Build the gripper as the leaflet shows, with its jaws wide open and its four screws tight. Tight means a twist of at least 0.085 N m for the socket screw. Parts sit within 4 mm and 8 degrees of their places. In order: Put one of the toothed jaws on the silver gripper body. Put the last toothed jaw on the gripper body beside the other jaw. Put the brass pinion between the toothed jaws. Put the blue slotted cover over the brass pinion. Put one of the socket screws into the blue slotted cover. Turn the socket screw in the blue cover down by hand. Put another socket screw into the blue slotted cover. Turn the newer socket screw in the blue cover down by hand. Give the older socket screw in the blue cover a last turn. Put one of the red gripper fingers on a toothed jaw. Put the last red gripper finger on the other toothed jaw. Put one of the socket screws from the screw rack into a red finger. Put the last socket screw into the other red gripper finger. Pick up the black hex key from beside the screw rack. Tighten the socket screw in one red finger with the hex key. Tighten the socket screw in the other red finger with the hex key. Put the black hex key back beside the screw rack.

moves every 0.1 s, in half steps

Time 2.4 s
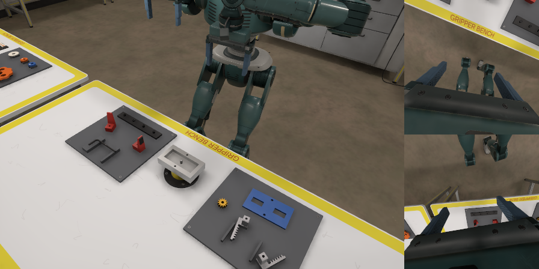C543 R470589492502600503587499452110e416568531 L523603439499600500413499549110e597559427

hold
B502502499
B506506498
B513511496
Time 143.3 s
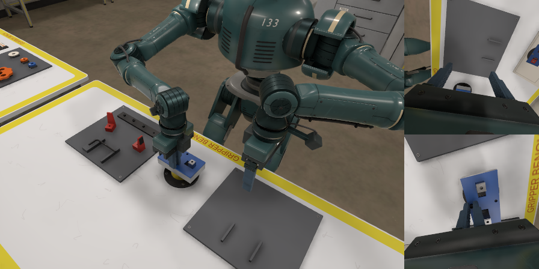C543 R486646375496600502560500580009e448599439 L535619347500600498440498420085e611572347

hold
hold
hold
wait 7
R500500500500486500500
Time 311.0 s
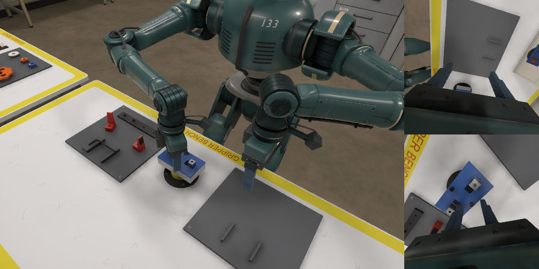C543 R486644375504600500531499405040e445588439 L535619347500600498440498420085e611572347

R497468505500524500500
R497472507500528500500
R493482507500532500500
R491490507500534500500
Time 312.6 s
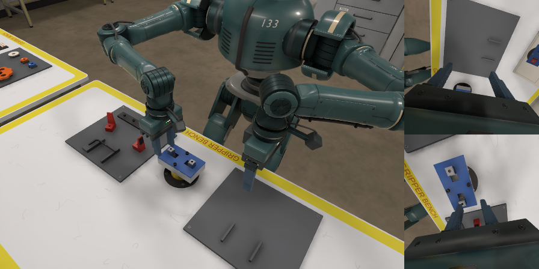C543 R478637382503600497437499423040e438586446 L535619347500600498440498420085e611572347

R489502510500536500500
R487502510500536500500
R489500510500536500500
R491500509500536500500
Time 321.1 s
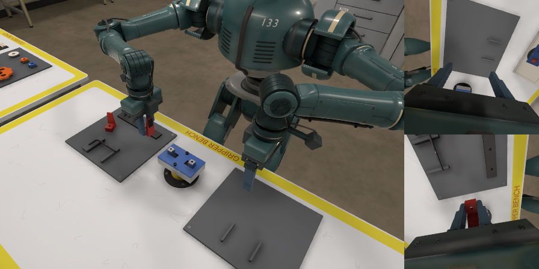C543 R465635398498600502559500581024e429591465 L535620347500600498440498420085e611572347

R554492466
R553496464
R551504464
R550510468
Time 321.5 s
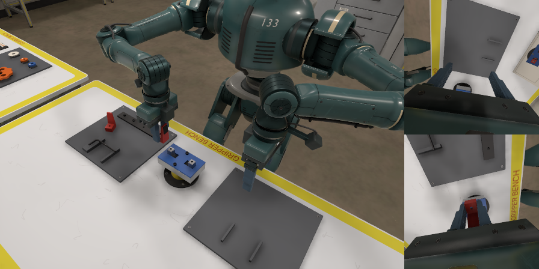C543 R477635390497600503559500581024e435591454 L535619347500600498441498420085e611572347

R543516473
R529520479
R515522490
R506518497
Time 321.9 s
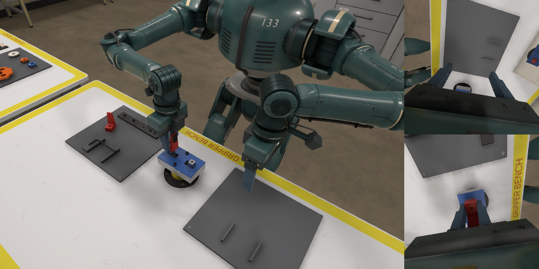C543 R482639387497600503559500581024e439593448 L535620347500600498440498420085e611572347

R500510500
hold
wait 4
R502500500500502500500
hold
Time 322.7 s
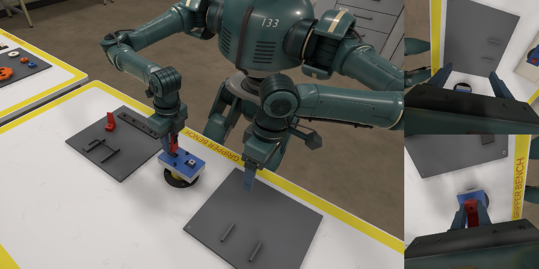C543 R482640387498600502559500581024e439594448 L535619347500600498440498420085e611572347

R502502500
hold
R502502500
R502504498
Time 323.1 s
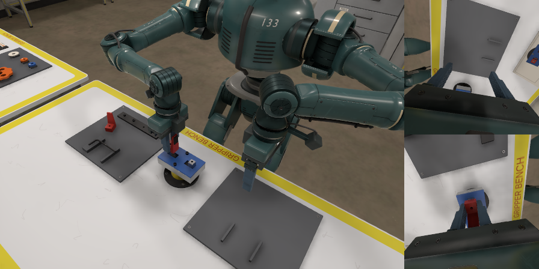C543 R482640387498600502559500580024e439594448 L535619347500600498441498420085e611572347

hold
R500504500
hold
R500502502
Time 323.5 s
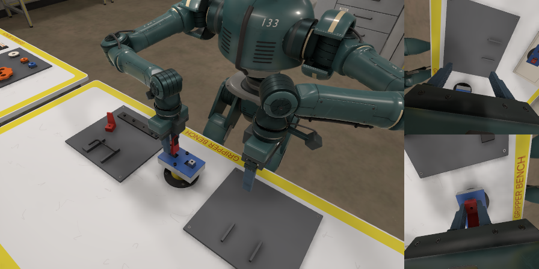C543 R483641387498600502559500580024e439595448 L535619347500600498441498420085e611572347

R500502500
R500504500
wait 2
R502504500
R502506500
R500500500
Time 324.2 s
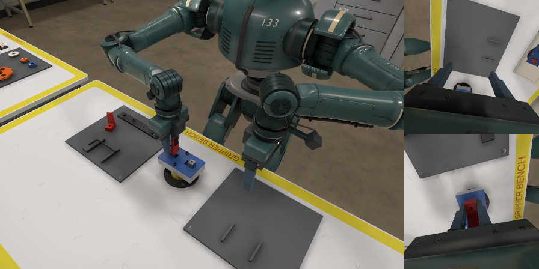C543 R483641387497600502559500580024e439595448 L535620347500600498440498420085e611572347

hold
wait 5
R500500502
R500500502500502500500
hold
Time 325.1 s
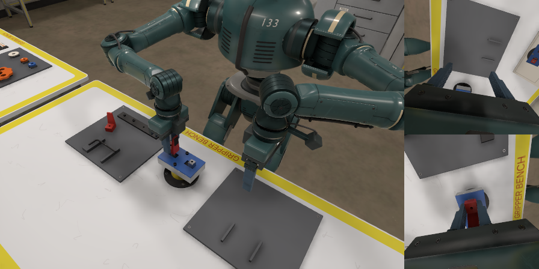C543 R483641387497600502560500580024e439595448 L535619347500600498440498420085e611572347

hold
hold
hold
hold
hold
R500502500
R500504500
R500506500
hold
R500500500
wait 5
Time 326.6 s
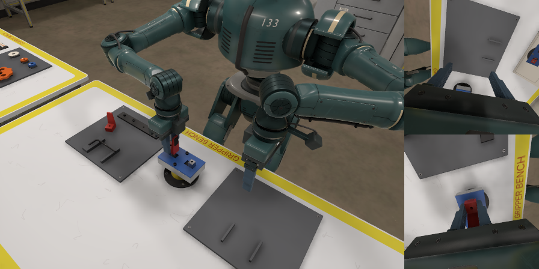C543 R483641387497600502560500580024e439595448 L535619347500600498441498420085e611572347

hold
R500504500
R500506500
R500510500
hold
R500508500
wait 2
R500506502
hold
R502508500
R502508498
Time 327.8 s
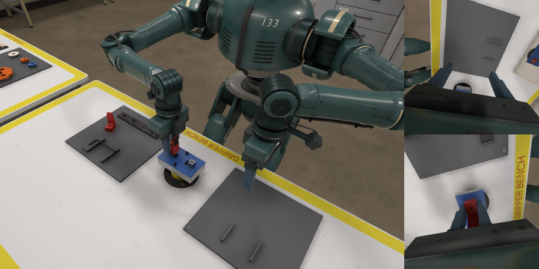C543 R483641387497600502560500580024e439595448 L535619347500600498440498420085e611572347

R500506498
hold
R498508498
hold
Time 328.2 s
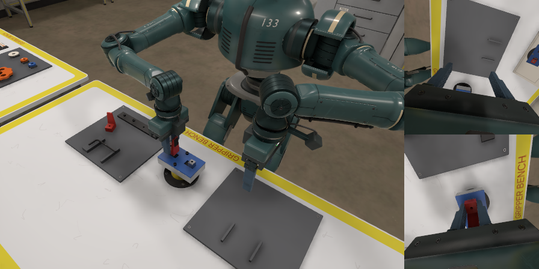C543 R483642387498600502560499580024e439595448 L535620347500600498441498420085e611572347

R500500502
R500502502
R500506500
R500508500
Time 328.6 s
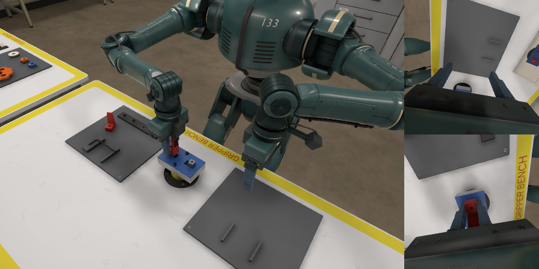C543 R483643387498600502560500580024e439596448 L535619347500600498441498420085e611572347

R500508500
R500506500
R500506500
R500508500
R500510500
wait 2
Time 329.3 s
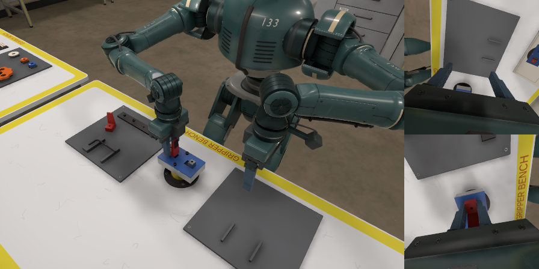C543 R483644387497600502560500580024e439596448 L535619347500600498440498420085e611572347

R500508500502500500500
hold
hold
R500500500
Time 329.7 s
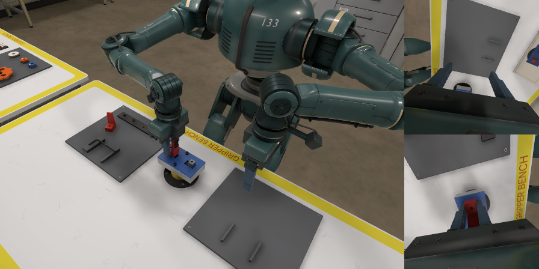C543 R483644387497600503560499580024e439596448 L535619347500600498440498420085e611572347

hold
hold
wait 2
R500500500500500500518
hold
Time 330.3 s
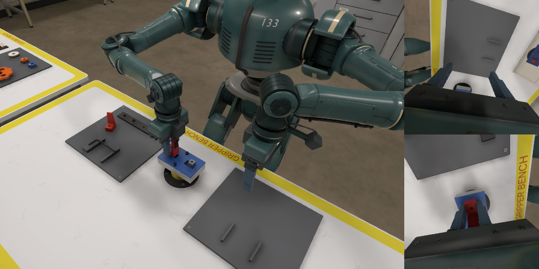C543 R483644387497600503560499580025e439596448 L535619347500600498441498420085e611572347

hold
hold
hold
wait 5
R495496505
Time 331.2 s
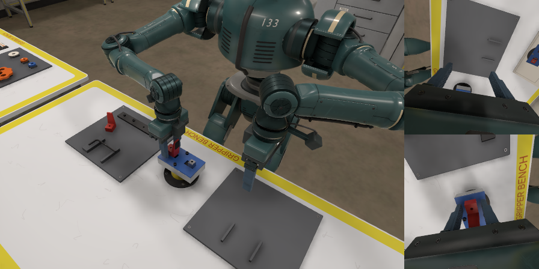C543 R483644387497600503560499580042e439596448 L535619347500600498440498420085e611572347

R489492510
R478484517500496500500
R467478523500492500500
R458478529500486500500
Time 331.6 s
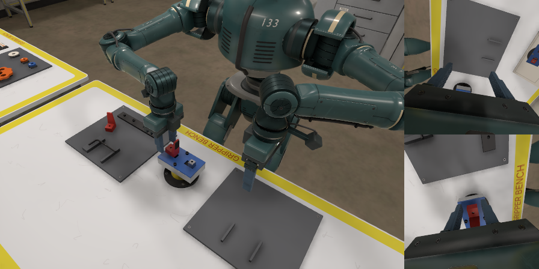C543 R479642390497600503559499581042e436594452 L535619347500600498440498420085e611572347

R454480533500478500500
R456486533500472500500
R458490532500470500500
R456494531500468500500
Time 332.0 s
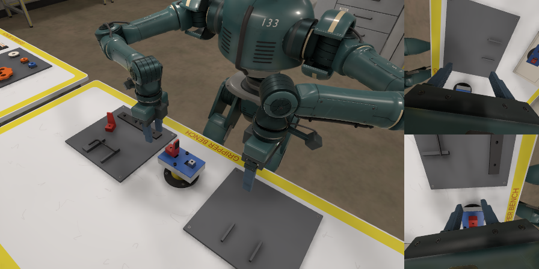C543 R468638397497600502541499591042e431592462 L535619347500600498440498420085e611572347

R456494531500468500500
R459496526500468500500
R467500521500468500500
R471502521500468500500
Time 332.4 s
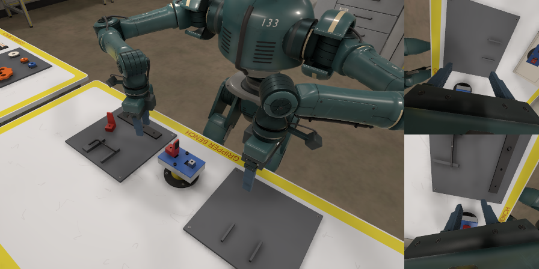C543 R460637403497600501518500598042e428591471 L535619347500600498441498420085e611572347

R473502522500468500500
R475502520500468502500
R476502518500468502500
R478504517500468500500
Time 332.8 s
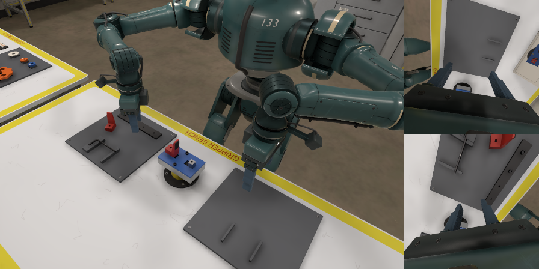C543 R455637407496600500497500600042e426590477 L535619347500600498441498420085e611572347

R476504518502468500500
R476502518500468500500
R476502518500468500500
R474502518500468500500
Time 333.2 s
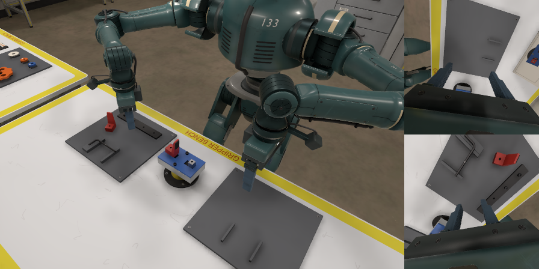C543 R449638411496600499470500595042e425589482 L535619347500600498440498420085e611572347

R473502520500468500500
R475500520500468500500
R477502520500468500500
R474502518500468500500
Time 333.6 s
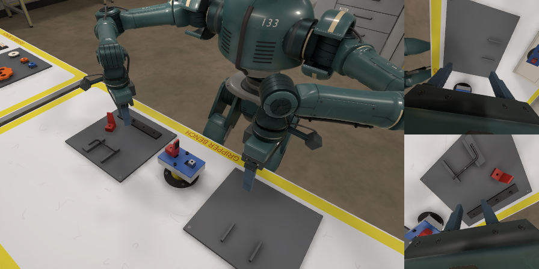C543 R443638415497600498448500585042e425588488 L535619347500600498440498420085e611572347

R474502516500466500500
R474502516500468500500
R476504518500468500500
R474502518500468502500
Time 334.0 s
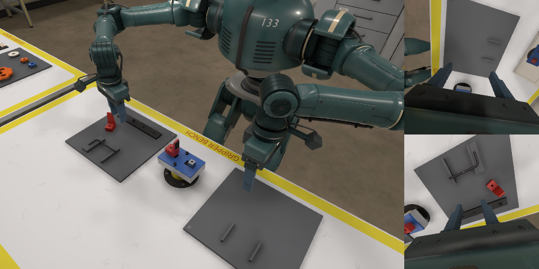C543 R438639419497600497428500570042e425588493 L535619347500600498440498420085e611572347

R474502518500468502500
R474502518500468500500
R474502518500468500500
R472502518500468500500
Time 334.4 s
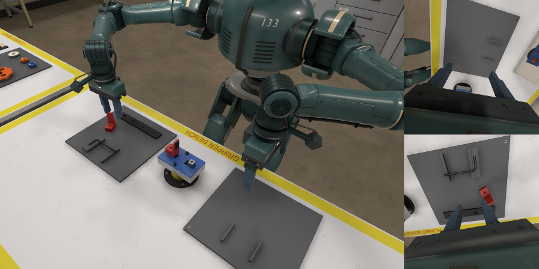C543 R432639423497600497414499550042e425587497 L535619347500600498440498420085e611572347

R472508518500468500500
R472520518500470500500
R475532520500472500500
R480538517500478500500
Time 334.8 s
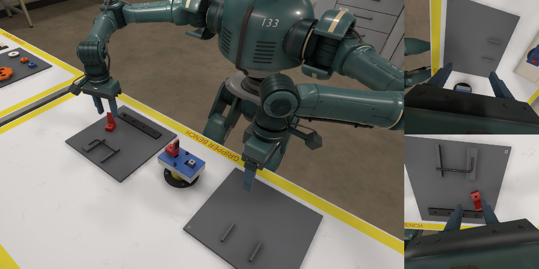C543 R427642426498600496405500532042e425587502 L535619347500600498440498420085e611572347

R484538513500484500500
R491530507e501500504
R496522503
R500510500500500502500 L500500500
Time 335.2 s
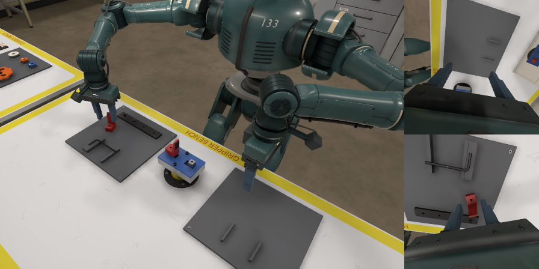C543 R424650428499600496403500523042e426588503 L535620347500600498441498420085e611572347

R500504500
hold
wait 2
R502508498
R502520498500498500500
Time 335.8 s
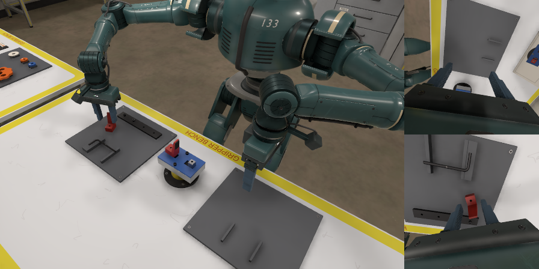C543 R424651428498600496403499522042e426588503 L535620347500600498441498420085e611572347

R501536496500496500500
R499546496500496500500
R500538498500496500500
R500522502
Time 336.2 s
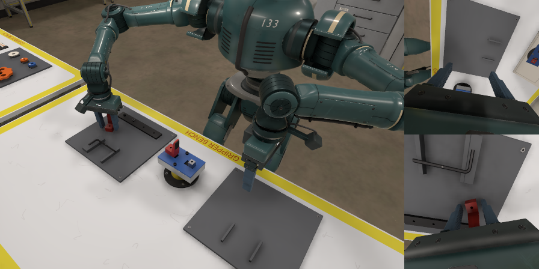C543 R424659428498600497402499520042e426591501 L535620347500600498440498420085e611572347

R500508502
hold
R500500500
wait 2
R500500500500500500460
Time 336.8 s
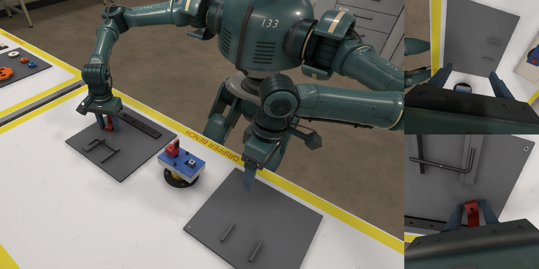C543 R424660428498600497402499519042e426592502 L535620347500600498440498420085e611572347

R500500500500500500460
R500500500500500500461
hold
hold
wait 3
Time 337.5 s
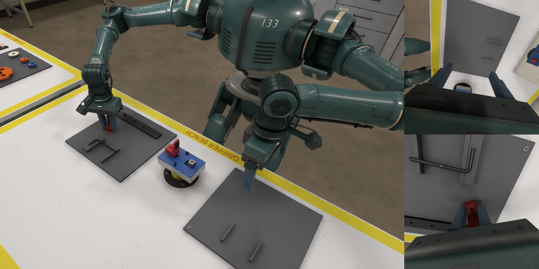C543 R424660428498600496402499519024e426592502 L535620347500600498440498420085e611572347

R500490500 L504500497
R500478500 L507498495
R502460498500498500500 L513496490
R507448493500494500500 L518496485
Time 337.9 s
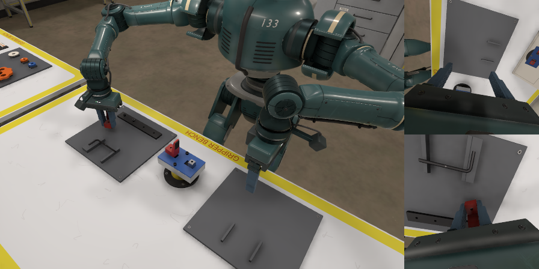C543 R424654427498600496402499518024e426590502 L537619345500600498441498420085e613572347

R518442487500486500500 L524494482
R529442479500480500500 L527494480
R538440472502474500500 L529494479
R543442465502470500500 L529494479
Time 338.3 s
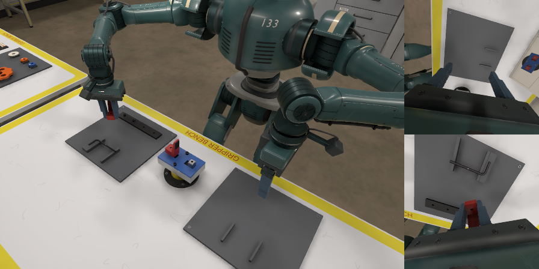C543 R430643424499600496400499505024e425587498 L542618341500600498440498420085e618573349

R543448463500468500500 L529494479
R543454465500468498500 L527494480
R547460465500468498500 L527494480
R549464464500468500500e499484452 L525492480
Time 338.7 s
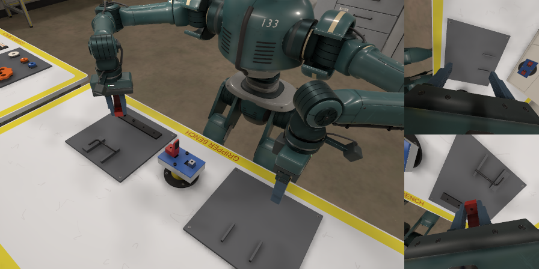C543 R441632415500600496402499478024e424586489 L549617337500600498440498420085e623573351

R549472464500468500500 L527492480
R549478464500468500500 L528492482
R551482462500468500500 L526494482e520492509
R555482462500468500500 L520494483
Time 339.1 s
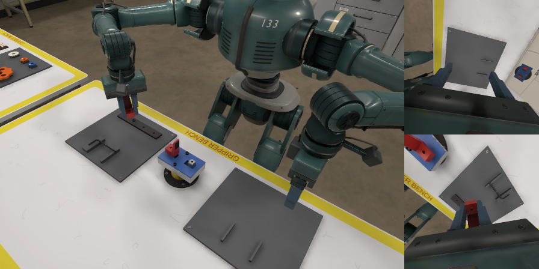C543 R452627407501600496411499455024e425583478 L555615333500600498440498420085e627573353

R555484462500468500500 L514496488
R553484462500468500500 L509498493
R555484460500472498500 L505498495
R556484457500476498500
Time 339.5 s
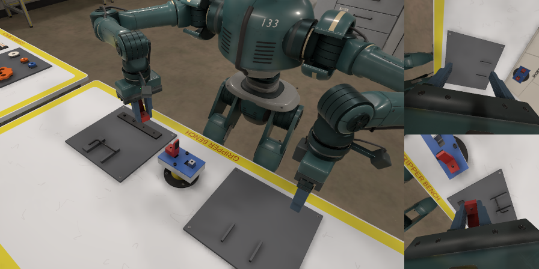C543 R464623399502600497423500437024e428582465 L556614331500600498441498420085e629572354

R560490455500480500500 L500500500
R566494454500482500500
R568496452498484500500
R566496452498486500500
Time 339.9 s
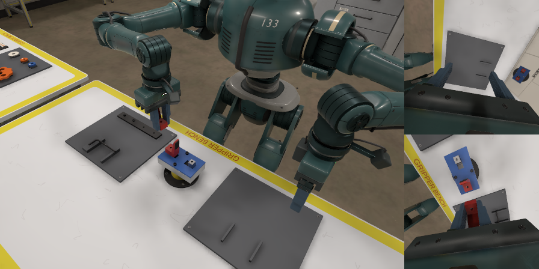C543 R478622389502600497432499427024e435581451 L556614331500600498441498420085e629572353

R566498452500486500500
R566502454500486500500
R560510457498490500500
R553520462498492500500
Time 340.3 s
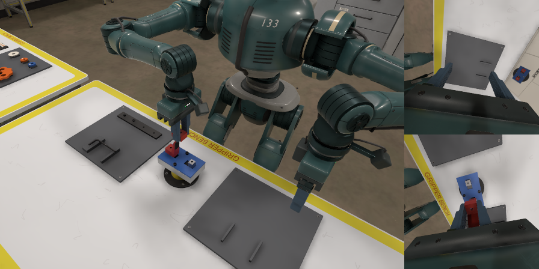C543 R492623379502600497438499421024e444580438 L556614331500600498441498420085e629572353

R542540470500494500500
R531554477
R518560487500498498500
R507556493
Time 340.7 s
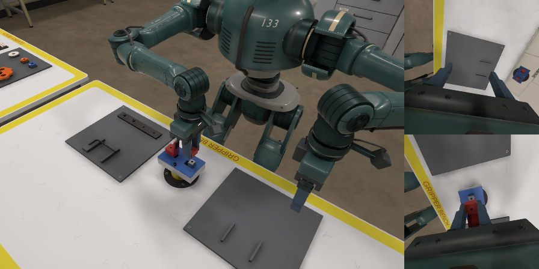C543 R498635375503600498441500419024e450585433 L556614331500600498440498420085e629572353

R501542496
R500526498
R500512500
hold
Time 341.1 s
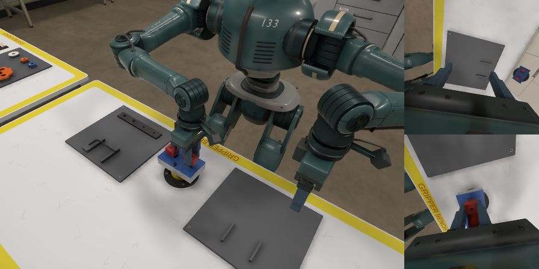C543 R498640375503600497441500419024e451588433 L556614331500600498440498420085e629572353

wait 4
R502500500
R502502502
R502502502500502500500
R502502500
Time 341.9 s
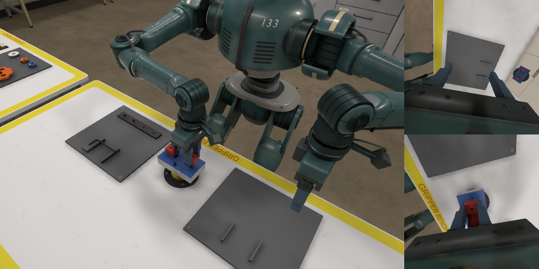C543 R498640375503600497440499420024e451589433 L556614331500600498441498420085e629572353

R502502500
R502502500
R500502500
R500504500
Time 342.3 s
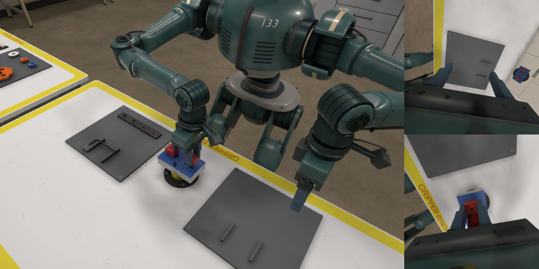C543 R499641375503600497440499420024e451589433 L556614331500600498441498420085e629572353

R500504498
R502504498
hold
R500502500
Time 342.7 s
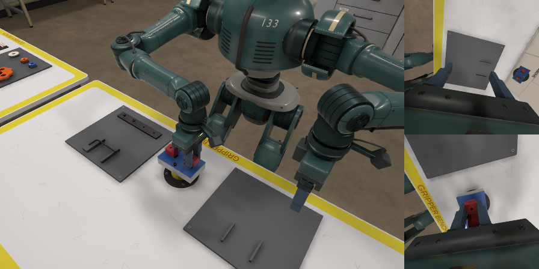C543 R499642375503600497440499420024e451589433 L556614331500600498441498420085e629572353

R500502500
R500504500
R500506500
R500500500
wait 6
R500502500
R500506500
R500508500
hold
hold
R500508500500500500500
R498508500
R500508502
hold
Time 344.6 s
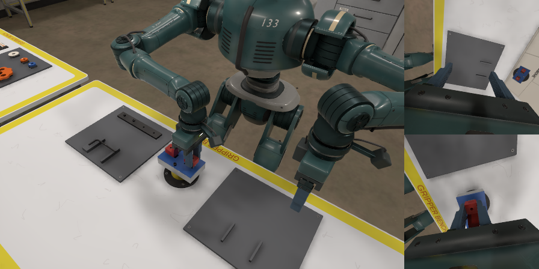C543 R499642375502600497440499420024e451589433 L556614331500600498441498420085e629572353

R502506500
hold
R500508498
hold
R500506498
R498506498
